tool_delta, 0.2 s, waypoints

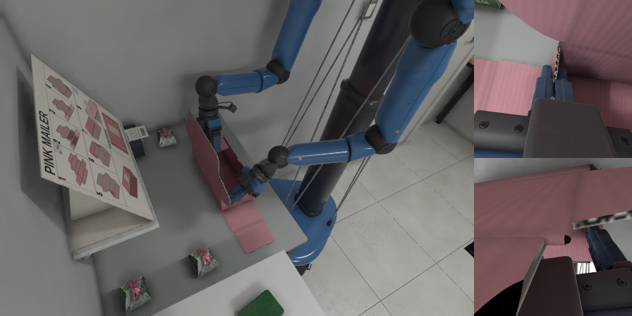R -34 764 747, 10 97 -20, -45 22 86, 80. L 42 820 537, -68 65 -35, -46 0 89, 7. Base. Camera 875, 6 75 66, 100 -8 0

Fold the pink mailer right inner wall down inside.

R501515506490500500460 L497500503501498501494 B500500500
